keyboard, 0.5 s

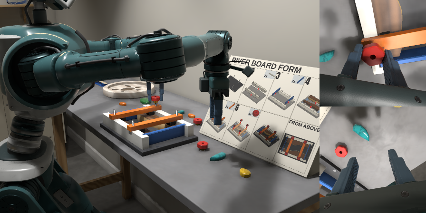R 150 314 917, 0 100 0, 4 0 -100, 50. L -24 352 1269, 0 100 0, -99 0 -14, 34. Base. Camera 456, -1 29 96, 100 2 0

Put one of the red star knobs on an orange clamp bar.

L> f4 x34
